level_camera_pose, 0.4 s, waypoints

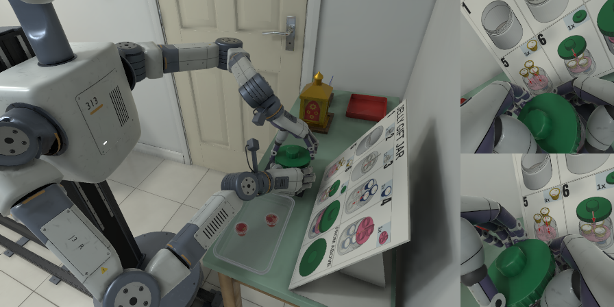R 140 554 621, 27 46 84, 95 -1 -30, 92, tips 15 -8 124, 20 99 125, 3 98 125, -13 95 121, -27 93 108. L 144 518 638, 1 100 -1, -98 1 19, 95, tips 28 11 123, 16 -101 124, 1 -97 125, -13 -90 121, -28 -93 108. Base. Camera 602, -5 61 79, 100 8 0
R535639405527546584595499470092t500500500i500500500m500500500r500500500l500500500 L536630410501600499402501519095t500500500i500500500m500500500r500500500l500500500 B500500500

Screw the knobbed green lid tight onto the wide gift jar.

R535639406524546585596499473077t498541500i500475502m501488500r502493501l500501500 L536633409501600499404501527080t489456503i504527502m503512500r501500500l500499500
